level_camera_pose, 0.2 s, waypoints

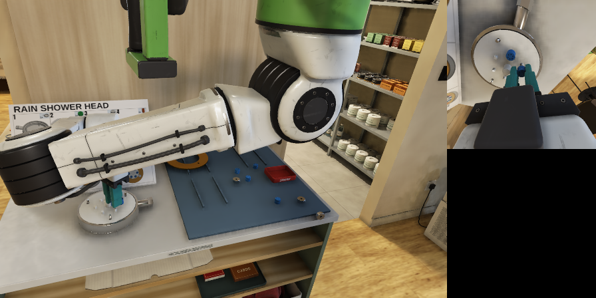R -276 540 666, 0 100 0, 81 0 -59, 18. Base. Camera 1463, 3 47 88, 100 -7 0
R431635416500600500581500441018 B500500500

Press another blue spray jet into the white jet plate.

R431637416500600500581499442009
